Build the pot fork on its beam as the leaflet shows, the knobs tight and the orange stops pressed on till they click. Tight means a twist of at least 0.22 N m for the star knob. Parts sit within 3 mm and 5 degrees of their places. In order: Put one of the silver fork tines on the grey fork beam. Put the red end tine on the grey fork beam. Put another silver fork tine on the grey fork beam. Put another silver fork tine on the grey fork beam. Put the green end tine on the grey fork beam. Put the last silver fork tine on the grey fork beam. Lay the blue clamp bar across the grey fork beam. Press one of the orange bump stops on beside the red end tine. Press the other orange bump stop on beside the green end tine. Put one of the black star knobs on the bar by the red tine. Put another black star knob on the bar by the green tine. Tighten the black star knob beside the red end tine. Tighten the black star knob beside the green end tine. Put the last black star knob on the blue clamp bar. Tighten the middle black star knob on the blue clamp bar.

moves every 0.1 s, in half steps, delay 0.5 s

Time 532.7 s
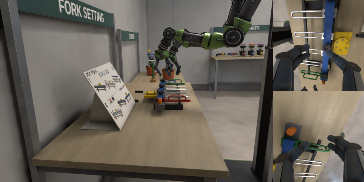C514 R562568634517598505594483529046t500468645i512531647m488531647e656509623 L539552565516599497404516522043t500530645i512469647m488471646e625505526

hold
hold
hold
hold
hold
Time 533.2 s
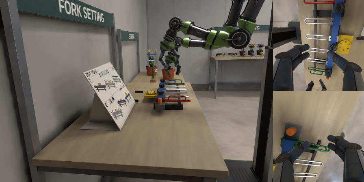C514 R562569634517598505594483529046t500468645i512531647m488531647e655509623 L546542560516599497404517520046t500532645i512469647m488469646e630507523

hold
hold
hold
hold
hold
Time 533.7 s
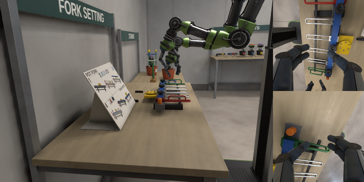C514 R562568634517599505594483529046t500468645i512531647m488531647e655509623 L546542560517599496403517520046t500532645i512469647m488469646e629506524

hold
hold
hold
hold
hold
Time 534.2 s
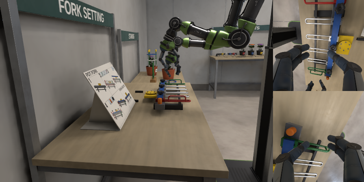C514 R562569634517598505594483529046t500468645i512531647m488531647e655509623 L546542560517599496403517520046t500532645i512469647m488469646e629506524

done
